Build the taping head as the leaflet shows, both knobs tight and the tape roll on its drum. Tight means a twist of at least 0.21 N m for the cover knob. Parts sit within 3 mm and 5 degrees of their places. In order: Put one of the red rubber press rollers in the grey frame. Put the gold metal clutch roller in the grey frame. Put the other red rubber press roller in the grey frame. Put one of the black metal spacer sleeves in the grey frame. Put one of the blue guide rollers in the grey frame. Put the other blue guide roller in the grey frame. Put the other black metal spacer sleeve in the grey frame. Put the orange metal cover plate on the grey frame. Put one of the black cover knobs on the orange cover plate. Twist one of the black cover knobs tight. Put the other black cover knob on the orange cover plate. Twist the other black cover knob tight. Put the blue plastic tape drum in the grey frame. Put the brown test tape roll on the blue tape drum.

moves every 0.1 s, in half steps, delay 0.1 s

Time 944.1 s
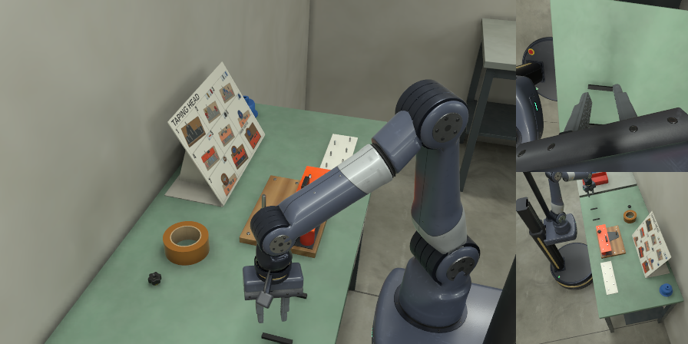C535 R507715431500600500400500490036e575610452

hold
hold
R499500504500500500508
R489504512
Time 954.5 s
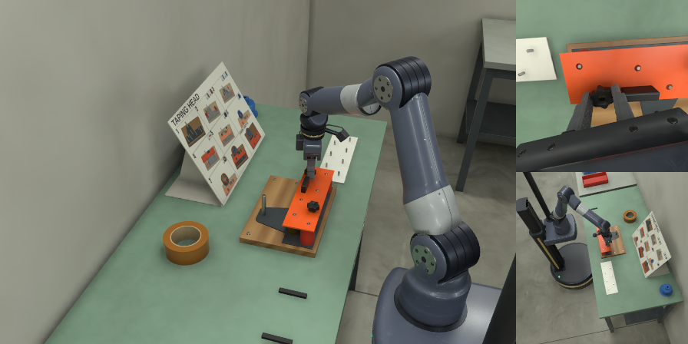C535 R539723565501600500464500407031e574621503

R500500500499610502500
R500500500499610502500
R502500501499610502500
R502500501499606502500
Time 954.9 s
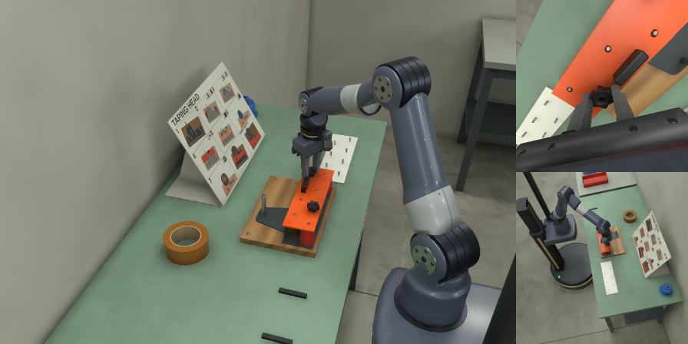C535 R539723565501600500407501464031e574621503

R502500501499608502500
R502500501499608502500
R502500501499608502500
R502500501500610503500
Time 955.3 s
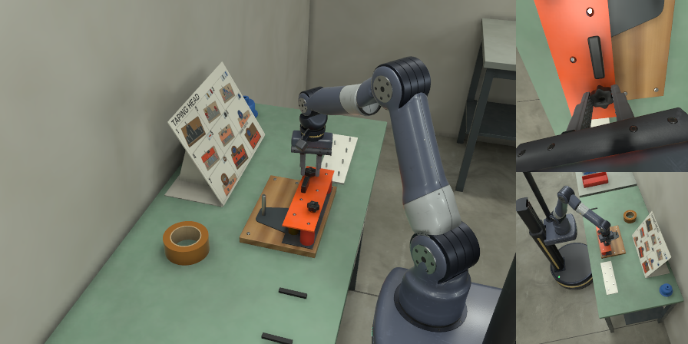C535 R538723565501600499406501534031e574621503

R502500501500610503500
R503500500499608502500
R503500500500610500500
R503500500500610500500
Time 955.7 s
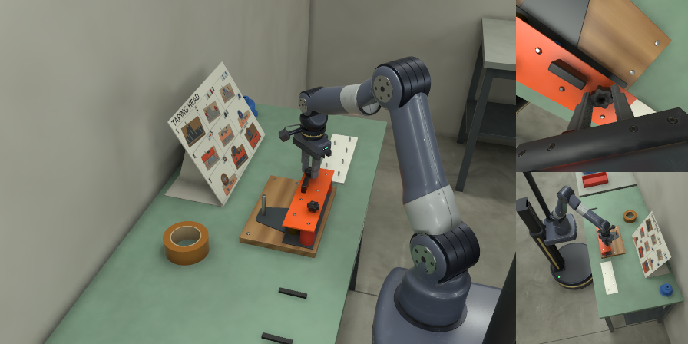C535 R538723565500600499461501592031e574621503

R503500500500608500500
R501500498500608500500
R501500498499610502500
R501500498497602500510
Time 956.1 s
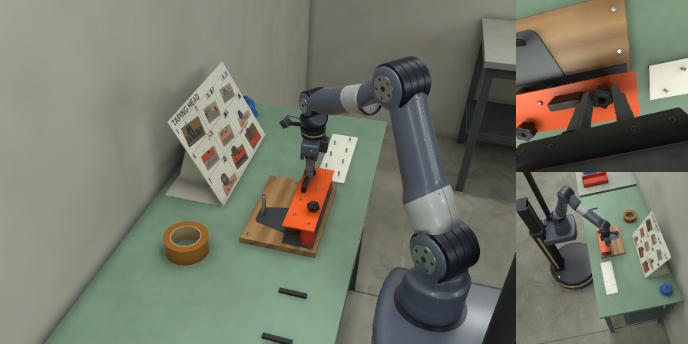C535 R538723565500600500542500591031e574621503

R501500498497562500505
R501500498500520500500
hold
R500498500500492500500
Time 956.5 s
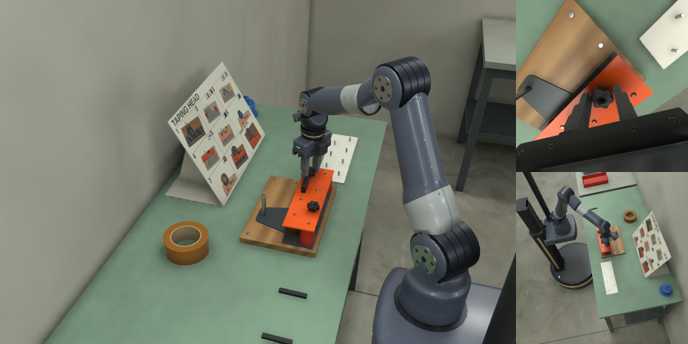C535 R538724565500600500572500569036e574621503

R500498500499454502500
R502500501500414500500
R503500500502394501500
R501498498502390501500
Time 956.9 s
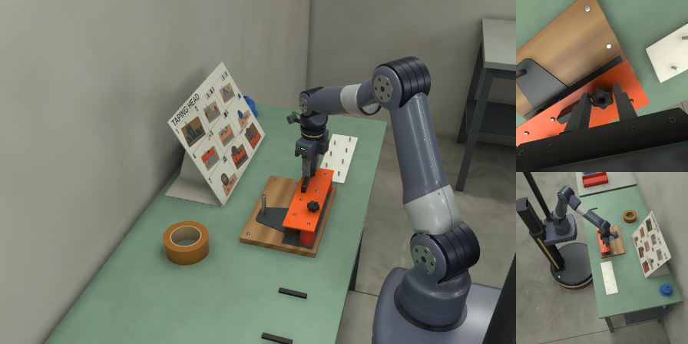C535 R538724566500600500537500593036e574621503

R501498498502390501500
R500500500501390498500
R500500500501392498500
R501498498500390500500
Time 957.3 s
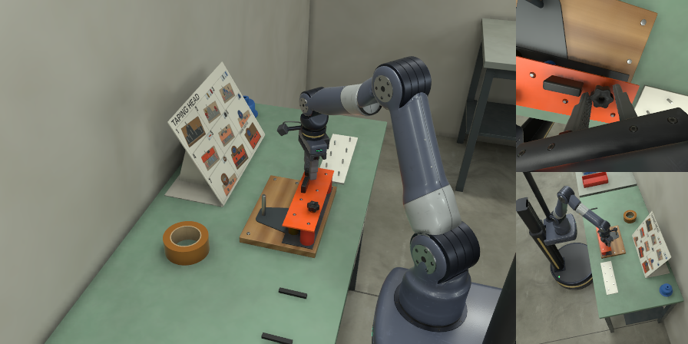C535 R538724566500600500456500590036e574621503

R501498498502390501500
R501500498502392501500
R501500498500392500500
R500500500500392500500
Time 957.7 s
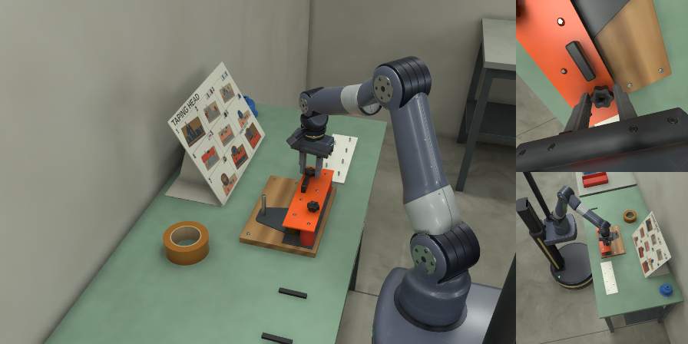C535 R538724565500600500404500528036e574621503

R500498500502392501500
R501498498503392500500
R501498498501392498500
R501500498500392500500
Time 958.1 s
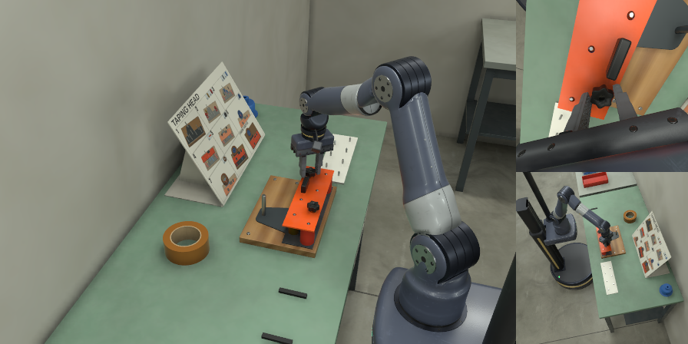C535 R538723565500600500414500449036e574621503

R500500500500392500500
R503498500503392500500
R501498498503390500500
R501498498500390500500
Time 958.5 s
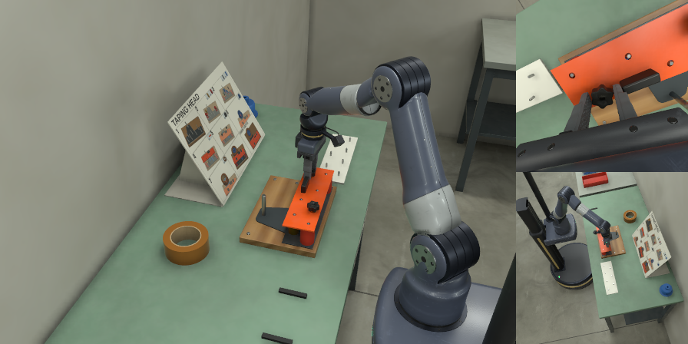C535 R539723565500600500478500402036e575621503

R500500500500390500500
R500500500502390501500
R501500498502390501500
R501498498503390500500
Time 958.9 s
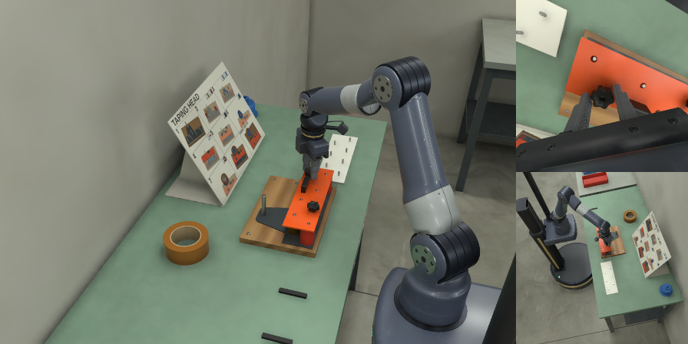C535 R538724565500600499565500424036e575621503

R501498498501390498500
R500498500500400500500
R500500500500436500500
R501500498502478501500
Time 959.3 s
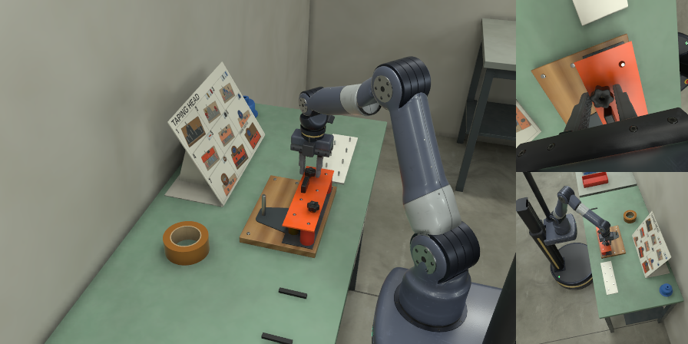C535 R538723566500600499598500480036e574621503

hold
R503498500500500500500
hold
R500500500
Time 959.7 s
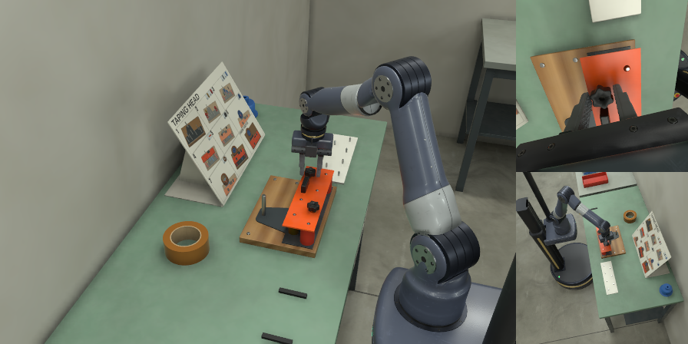C535 R539724565500600500599500484036e575621503

hold
hold
R501498498500500500464
hold
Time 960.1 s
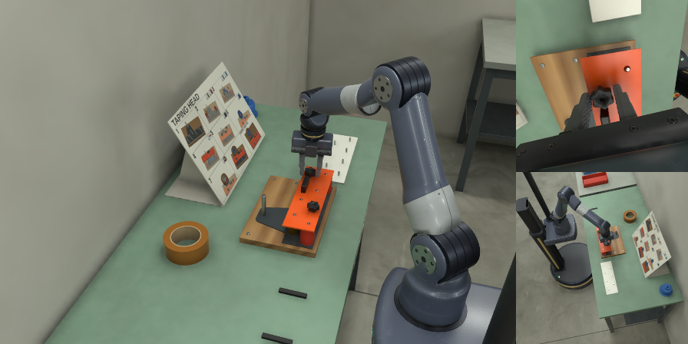C535 R538724566500600500599500484036e574621503

hold
hold
R501498498500524500500
R501498498500568500500
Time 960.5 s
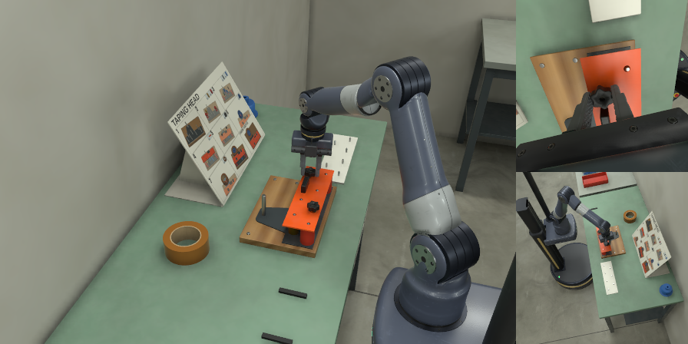C535 R538724565500600500598500481030e574621503

R501498498500598500500
R501498498500610500500
R501498498499610502500
R500498500497610500500
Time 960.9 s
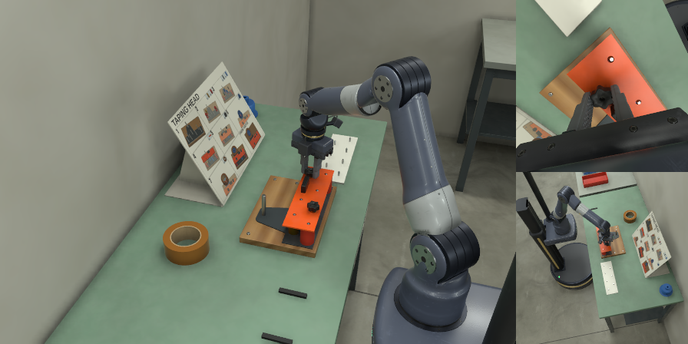C535 R538724565500600500561500421030e575621503

R500498500497610500500
R500498500500608500500
R500498500500608500500
R500498500499608502500
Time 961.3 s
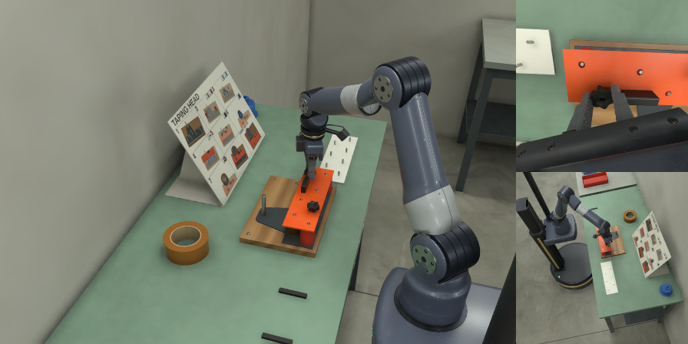C535 R539724565500600500474500403030e574621503

R500498500499612502500
R500498500497612500500
R500498500497610500500
R500498500499608502500
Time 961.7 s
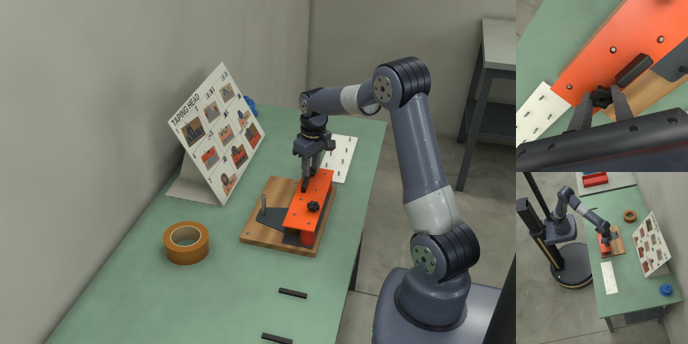C535 R538724565501600499417500445030e574621503

R500498500500612500500
R500498500500612500500
R500498500499608502500
R500498500499610502500
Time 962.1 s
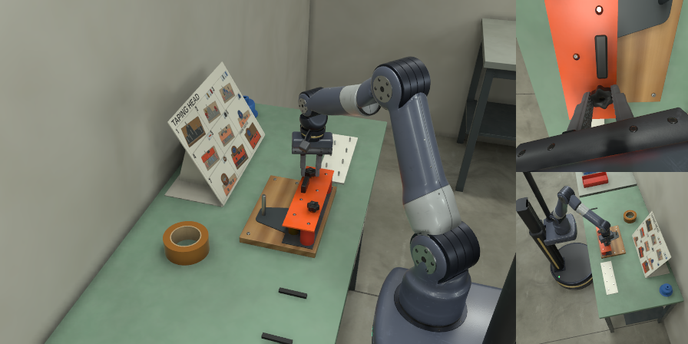C535 R538724565500600499403501524030e574621503

R500498500500610500500
R502498501500610500500
R502498501500610500500
R502498501500608500500
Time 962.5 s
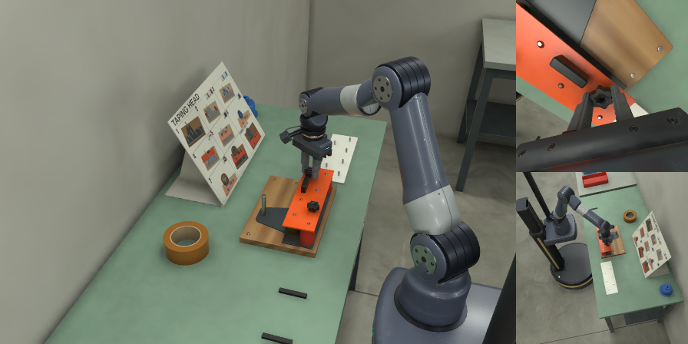C535 R538724565500600500452500588030e574621503

R500498500499610502500
R500498500499610502500
R500498500497610500500
R500498500497608500500
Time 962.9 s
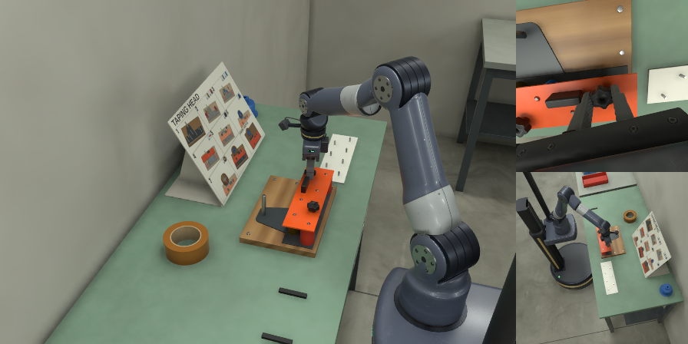C535 R538724565500600500542500591030e574621503

R500498500499586502510
R500498500499542502506
hold
hold
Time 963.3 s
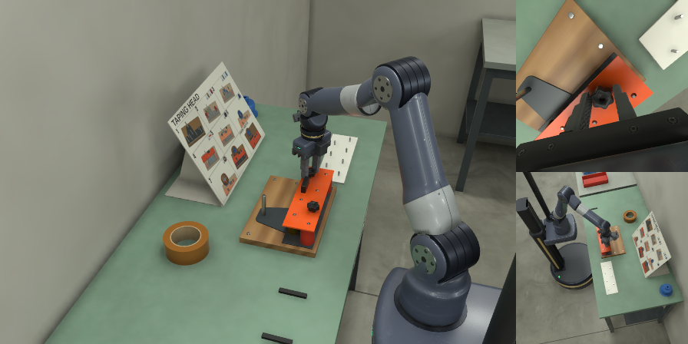C535 R538724566500600500573500568036e574621503

R502500497500474500500
R502500497500432500500
R501500498502402501500
R500500500502392501500
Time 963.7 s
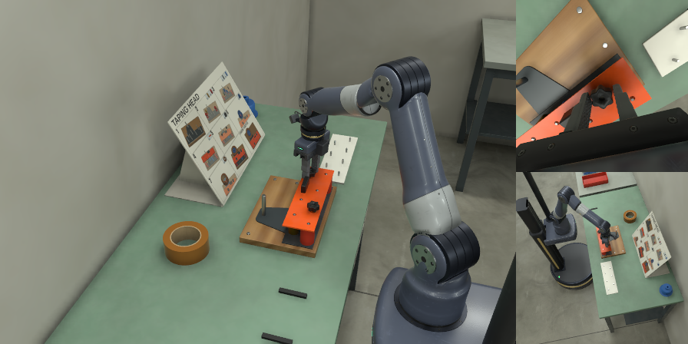C535 R538724565500600500538500593036e574621503

R501498498500390500500
R501498498501390498500
R501500498503392500500
R500500500502390501500
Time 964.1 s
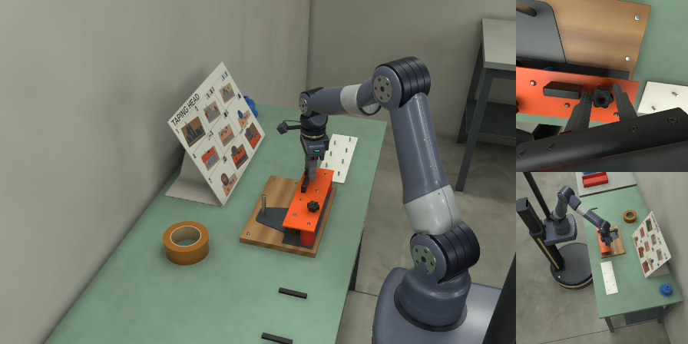C535 R538724565500600500468500595036e574621503

R500498500500390500500
R501498498500394500500
R501500498500390500500
R503500500502390501500
